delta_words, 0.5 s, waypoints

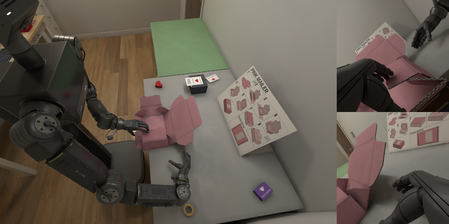R 29 827 267, -49 42 76, 85 5 52, 81, tips 13 -7 104, 18 86 105, 3 86 105, -11 87 102, -23 85 87. L -178 795 397, 39 92 0, -92 39 -5, 80, tips 13 7 104, 17 -85 105, 4 -85 105, -11 -86 102, -23 -85 87. Base. Camera 867, -2 83 56, 100 3 0

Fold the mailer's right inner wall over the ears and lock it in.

R left 11 down 3 away 66 ccw 7 close 1t500498500i500502500m500501500r500502500l500501500 L left 1 tipaway 0 close 1t500500500i500500500m499501501r500500500l500500500 B500500500
